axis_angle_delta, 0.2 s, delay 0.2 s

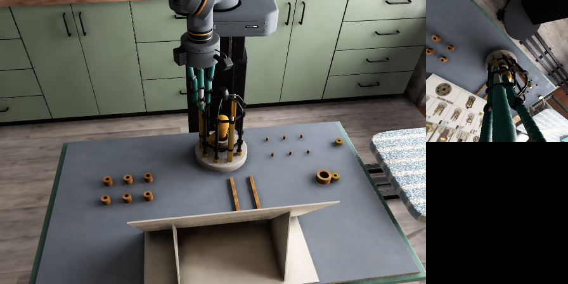R 430 -63 221, 0 0 -100, -100 2 0, 24. Base. Camera 1279 -61 863, -72 3 -69, 3 100 1

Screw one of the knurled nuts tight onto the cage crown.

position: 0.0 0.0 -0.1; rotation: 0.00 0.00 -1.00 54.4; gripper: 1.8
